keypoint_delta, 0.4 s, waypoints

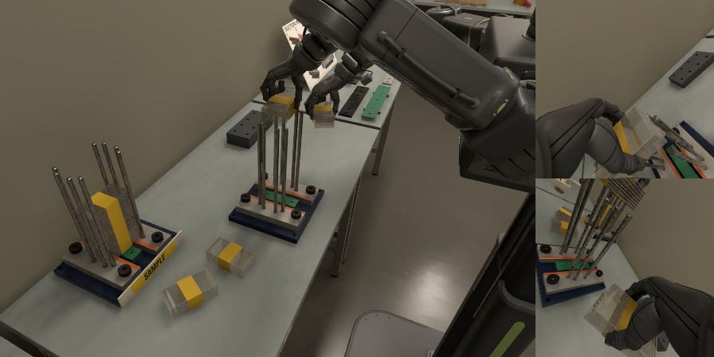R 161 489 944, 0 100 0, -100 0 -7, 49, tips 14 8 105, 20 69 106, 5 69 105, -9 36 47, -18 35 43. L 36 371 778, -4 100 -4, 91 2 -41, 48, tips 13 -5 104, 20 -66 106, 5 -66 105, -9 -36 47, -18 -35 43. Base. Camera 691, 0 61 79, 100 -1 0

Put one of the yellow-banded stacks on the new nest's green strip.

R500500499485499501514500502t503537490i498480497m500480494r501499500l500499501 L500509498487499506514500494t504464492i498522495m499517495r500500500l500500500 B500500500
